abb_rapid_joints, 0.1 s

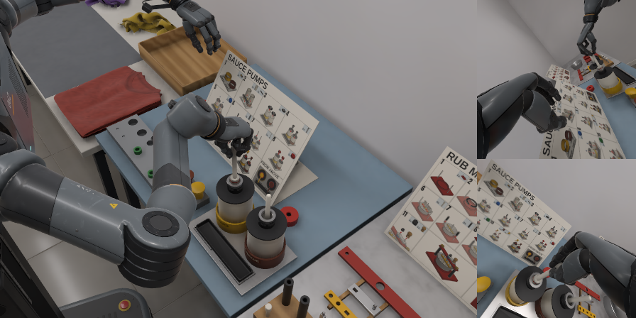R joints 61 57 -81 121 30 -62 78, 549 -50 1150, 4 1 -100, 97 25 4, 1, tips 16 36 124, 24 51 125, 6 56 125, -14 43 57. L joints 22 69 -16 92 119 -59 -58, 595 315 1203, 18 -32 -93, -46 81 -37, 34, tips 16 -21 124, 26 -72 125, 6 -72 125, -13 -40 66. Torso joints 899. Base. Camera 295 -784 1967, 23 63 -74, 94 -35 0
T_ROB_R: MoveAbsJ [61.4,57.4,-80.9,121.0,29.9,-62.2,78.3], vmax, fine, tool0;
T_ROB_R: g_MoveTo 1.1;
T_ROB_R: Set_thumb [16.3,35.8,123.7];
T_ROB_R: Set_index [23.8,51.0,124.6];
T_ROB_R: Set_middle [5.6,55.7,124.6];
T_ROB_R: Set_ring [-13.6,43.2,56.6];
T_ROB_L: MoveAbsJ [22.5,69.5,-16.0,91.6,119.0,-58.5,-57.8], vmax, fine, tool0;
T_ROB_L: g_MoveTo 34.2;
T_ROB_L: Set_thumb [16.5,-21.3,123.6];
T_ROB_L: Set_index [25.8,-71.7,124.7];
T_ROB_L: Set_middle [5.6,-72.3,124.6];
T_ROB_L: Set_ring [-13.1,-40.3,66.2];
Set_torso [899.3];
Set_base [0.0,0.0,0.0];

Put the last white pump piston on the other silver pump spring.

T_ROB_R: MoveAbsJ [61.0,57.3,-81.0,120.8,29.5,-62.0,78.3], vmax, fine, tool0;
T_ROB_R: g_MoveTo 0.0;
T_ROB_R: Set_thumb [17.4,47.3,120.3];
T_ROB_R: Set_index [23.8,45.0,122.3];
T_ROB_R: Set_middle [5.6,49.5,121.6];
T_ROB_R: Set_ring [-13.5,43.3,56.6];
T_ROB_L: Set_thumb [16.6,-20.6,123.6];
T_ROB_L: Set_index [25.9,-72.2,124.8];
T_ROB_L: Set_middle [5.6,-72.4,124.6];
T_ROB_L: Set_ring [-13.3,-40.5,66.2];
Set_base [0.1,0.0,0.0];
